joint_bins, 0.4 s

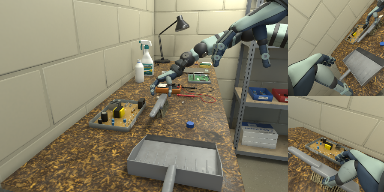R joints 104 21 44 59 9 -16 -15, 709 -108 92, 1 54 -84, 100 -1 1, 65, tips 13 3 105, 18 79 106, 3 81 105, -10 81 102. L joints 169 44 39 114 60 -18 -28, 470 260 312, 1 0 -100, -100 0 -1, 81, tips 13 10 103, 18 -89 104, 3 -89 105, -11 -90 102. Torso joints 730. Camera 555 720 394, 26 -90 -35, -96 -27 -2

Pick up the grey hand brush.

117 124 127 124 122 134 128 164 128 133 128 128 125 128 128 125 128 128 127 128 128 128 128 128 128 128 128 255 128 128 128 128 128 128 128 128 128 128 128 128 128
